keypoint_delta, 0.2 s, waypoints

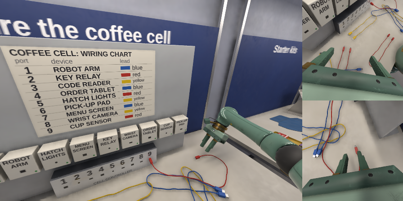R 297 455 493, -48 86 -15, -29 0 96, 29. L -425 325 88, 40 77 50, 77 0 -63, 110. Base. Head -24 20. Camera 541, 0 34 94, 100 0 0

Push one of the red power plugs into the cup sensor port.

R502511512505501496502501495 L500500500 B500500500
